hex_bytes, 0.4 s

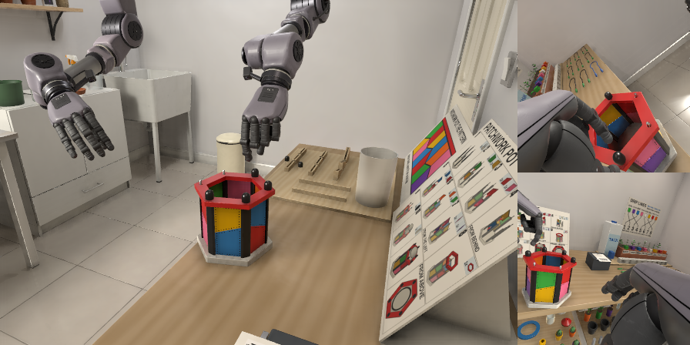R -334 243 702, 46 89 -2, 43 -24 -87, 96, tips 15 -12 123, 26 105 124, 5 106 125, -16 106 122, -40 102 103. L 0 238 671, 0 100 0, 39 0 92, 14, tips 15 -26 124, 22 -67 126, 5 -43 74, -11 -40 66, -27 -38 59. Base. Camera 426, 1 39 92, 100 -2 0

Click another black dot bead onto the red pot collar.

800800800800800800000800800800800800800800800800800800800800800800800800800800800800D8E8008008008008008008008008008008008008008008005A6800800
